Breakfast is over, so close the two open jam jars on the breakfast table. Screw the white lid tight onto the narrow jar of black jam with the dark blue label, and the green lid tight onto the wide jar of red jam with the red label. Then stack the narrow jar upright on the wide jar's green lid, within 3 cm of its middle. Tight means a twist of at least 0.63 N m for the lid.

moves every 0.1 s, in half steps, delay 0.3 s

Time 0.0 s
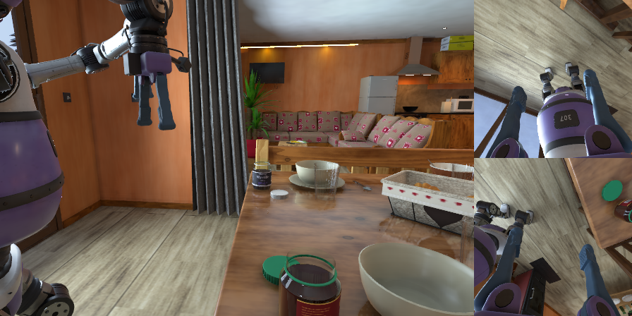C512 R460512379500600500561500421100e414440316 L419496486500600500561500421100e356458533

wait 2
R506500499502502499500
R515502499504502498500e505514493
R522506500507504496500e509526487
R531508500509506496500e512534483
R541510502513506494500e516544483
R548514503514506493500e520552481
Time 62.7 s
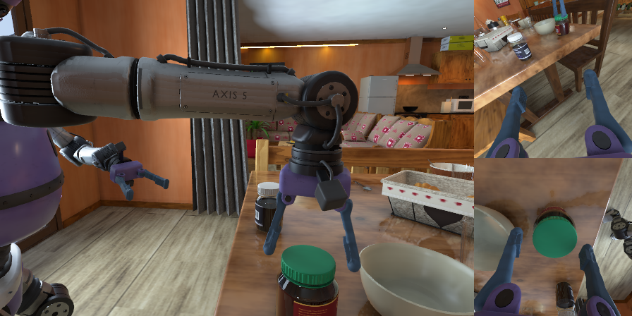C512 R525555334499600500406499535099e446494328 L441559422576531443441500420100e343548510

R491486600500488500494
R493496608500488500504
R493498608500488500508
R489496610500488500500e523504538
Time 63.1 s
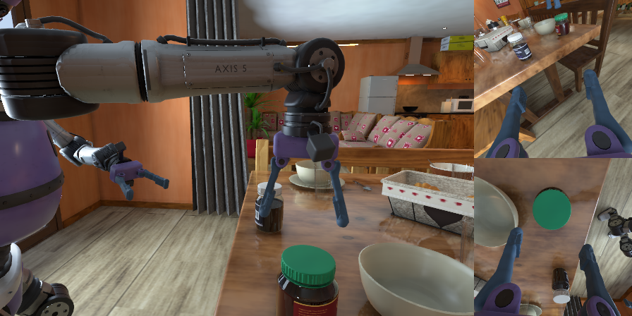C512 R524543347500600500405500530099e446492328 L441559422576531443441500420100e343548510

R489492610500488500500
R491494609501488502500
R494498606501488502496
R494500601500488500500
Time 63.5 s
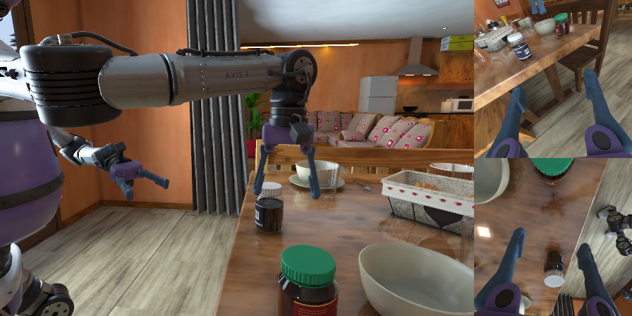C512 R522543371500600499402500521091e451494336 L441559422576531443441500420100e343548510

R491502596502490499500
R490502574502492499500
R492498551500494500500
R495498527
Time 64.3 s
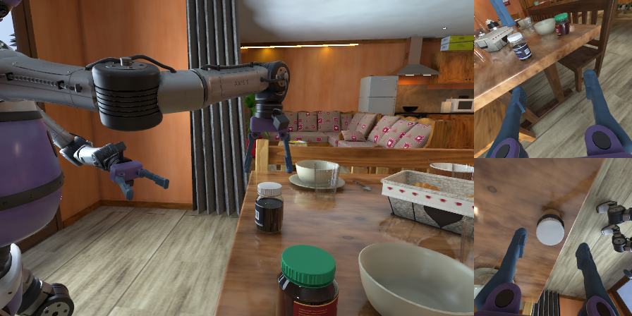C512 R519542407500600499400500507087e458497356 L441559422576531443441500420100e343548510

hold
hold
hold
R504514500
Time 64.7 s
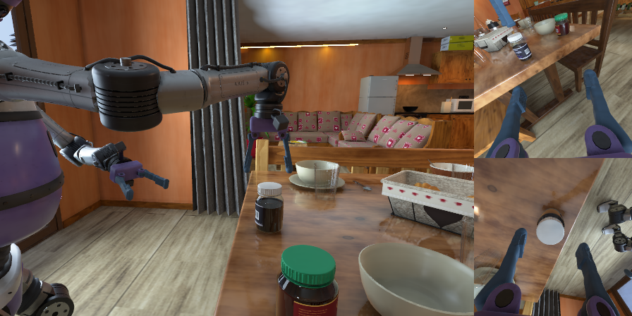C512 R519542407500600500400500507086e458497356 L441559422576531443441500420100e343548510

R508530498
R506542499e499508503
R504542500e499508503
R503534501e499510503
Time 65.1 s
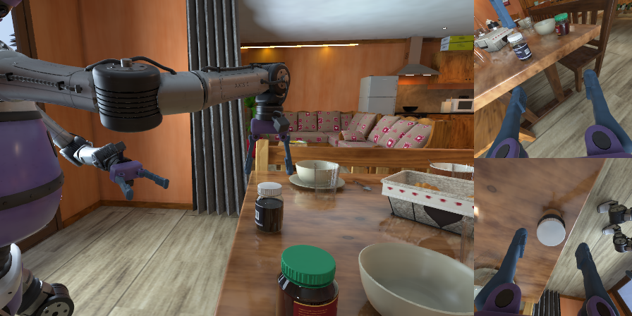C512 R519544407500600500400500507086e458498356 L441559422576531443441500420100e343548510

R500524500
R500512500
R500504500
hold
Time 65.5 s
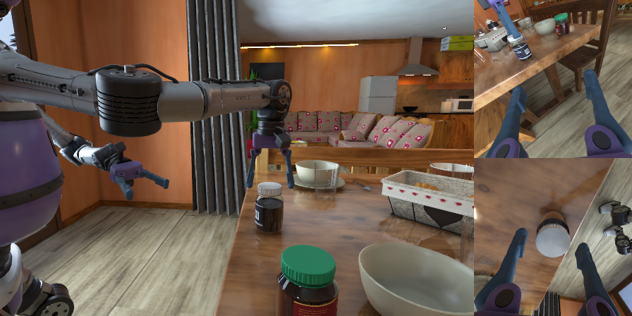C512 R520551407500600500400500507086e458500357 L441559422576531443441500420100e343548510

hold
R500500500500500500460
R500500500500500500460
R500500500500500500460
R500500500500500500460
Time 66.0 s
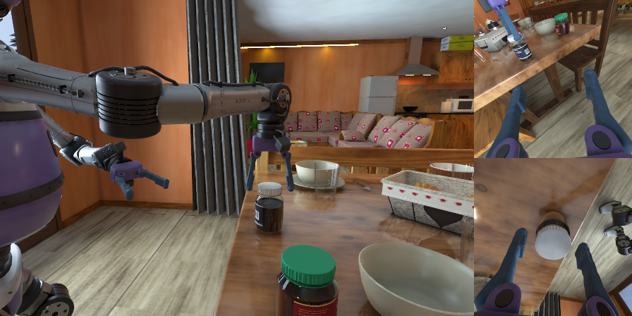C512 R520553407500600500400500507086e458500357 L441559422576531443441500420100e343548510

R500500500500500500460
R500500500500500500490
R500500500500500500490
R500500500500500500490
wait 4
R502474499
R503446501
R503416501
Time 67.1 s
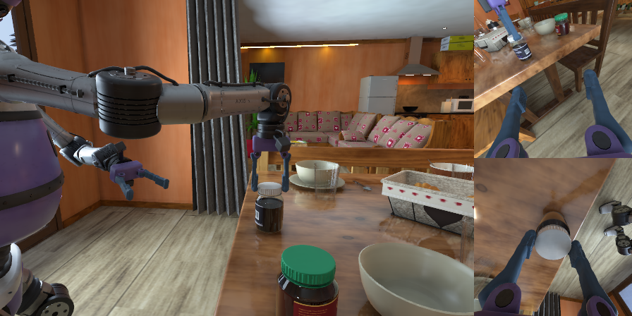C512 R520553407500600500400500507058e458500357 L441559422576531443441500420100e343548510

R499400498
R500398487
R500408469
R501430439
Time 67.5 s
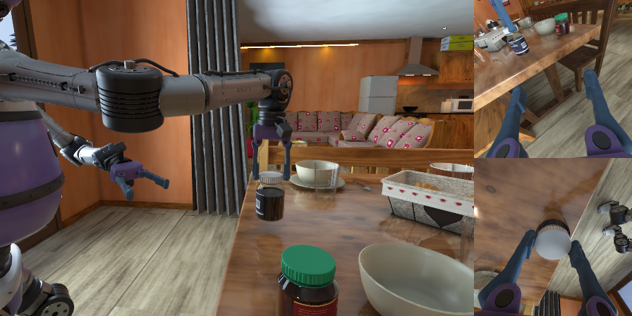C512 R521543407500600500400500507058e459497357 L441559422576531443441500420100e343548510

R503450416e486476449
R502474399e481482438
R501490393
R504496395
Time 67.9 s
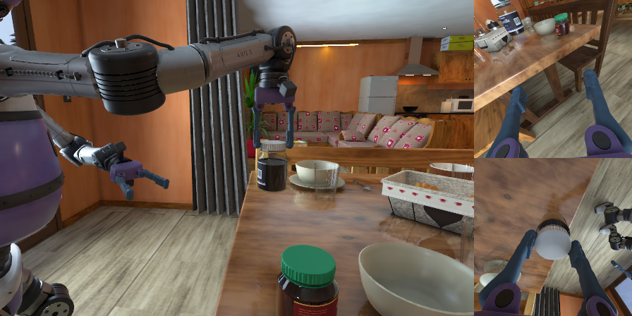C512 R521524399500600500400500507058e458490354 L441559422576531443441500420100e343548510

R507496401
R507494396
R504494391
R504492391
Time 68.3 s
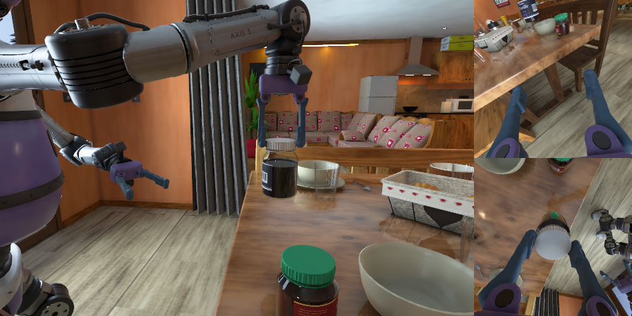C512 R522521376500600500400500507058e454488340 L441559422576531443441500420100e343548510

R506490399
R505492406
R502500414
R500518440
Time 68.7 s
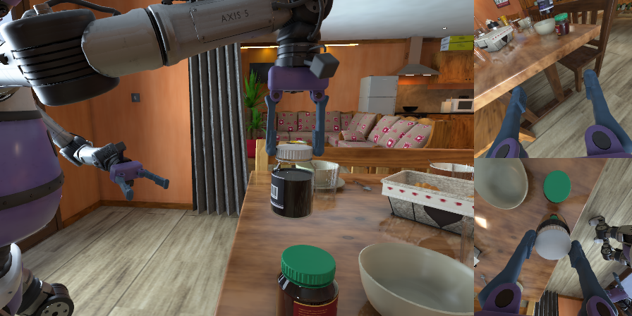C512 R523520355500600500400500507058e449487332 L441559422576531443441500420100e343548510

R499534471
R501532493
R502520499
R500508500
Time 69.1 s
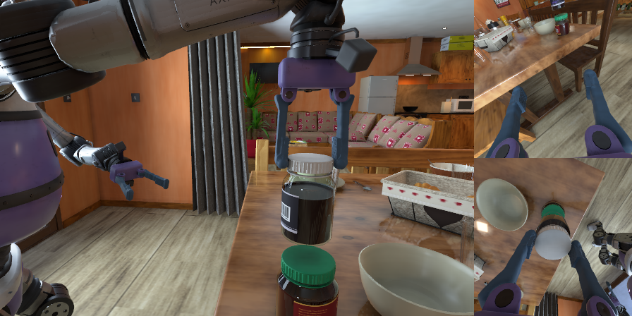C512 R524521334500600500400500507058e446486328 L441559422576531443441500420100e343548510

hold
hold
hold
hold
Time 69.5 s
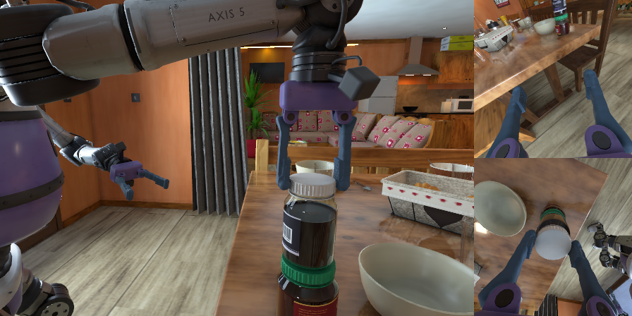C512 R524527333500600500400500507058e446487327 L441559422576531443441500420100e343548510

hold
R499496503
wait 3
R500498500
R499502498500500500528
R499502498
hold
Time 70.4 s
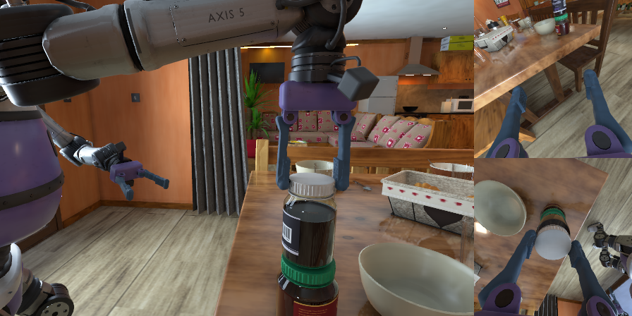C512 R524527334500600500400500507058e446487327 L441559422576531443441500420100e343548510

hold
R500498500
R500480500
R500458500
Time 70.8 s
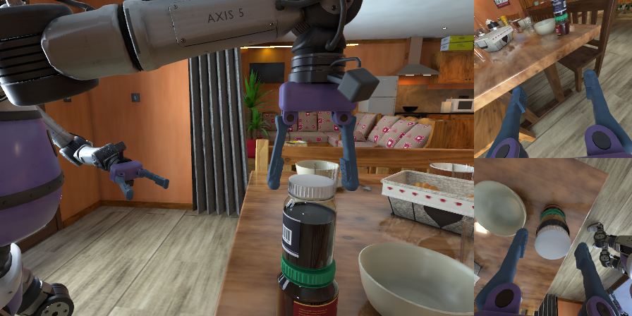C512 R524527333500600500400500507086e446487327 L441559422576531443441500420100e343548510

R492438502
R478428506
R450448516
R423476524
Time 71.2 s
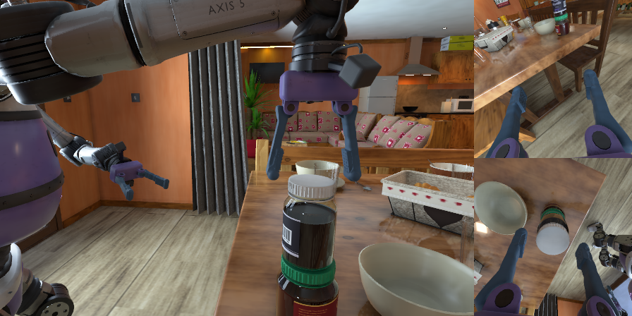C512 R524524333500600500400500507086e446486328 L441559422576531443441500420100e343548510

R414494524
R420498524
R438500519
R458500514e474498479
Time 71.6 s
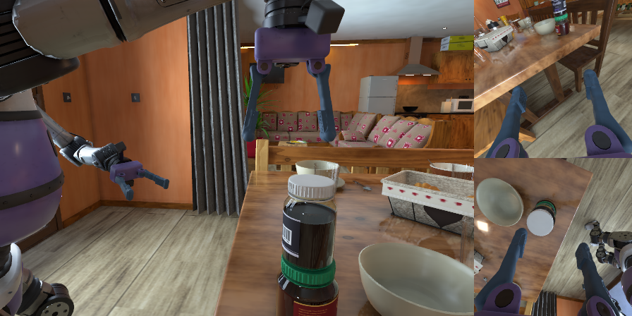C512 R514512337501600500400501507086e440484320 L441559422576531443441500420100e343548510

R478502509
hold
hold
hold
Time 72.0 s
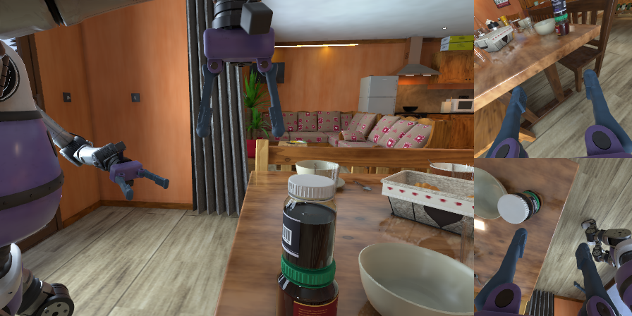C512 R500511341501600499400501507086e430482311 L441559422576531443441500420100e343548510

hold
hold
R502500499
hold
hold
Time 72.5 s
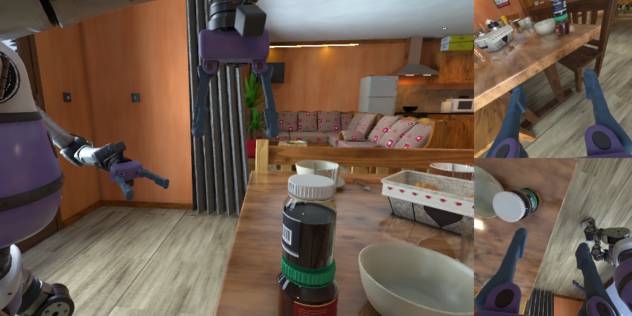C512 R499511341500600500400500507086e430482311 L441559422576531443441500420100e343548510

hold
hold
hold
hold
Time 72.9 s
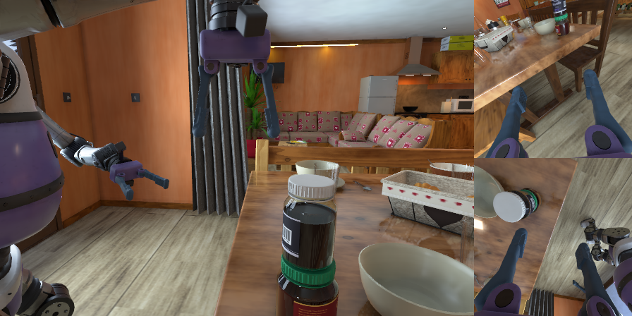C512 R499511341500600500400500507086e430482311 L441559422576531443441500420100e343548510

hold
hold
hold
hold
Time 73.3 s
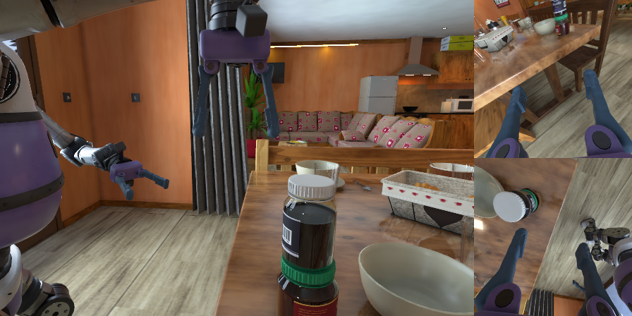C512 R499511341500600500400500507086e430482311 L441559422576531443441500420100e343548510

hold
hold
hold
hold
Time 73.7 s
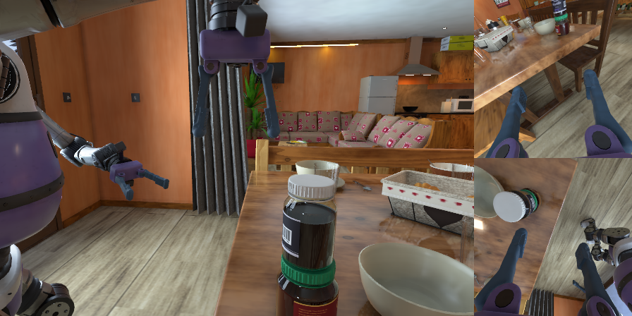C512 R499511341500600500400500507086e430482311 L441559422576531443441500420100e343548510

done
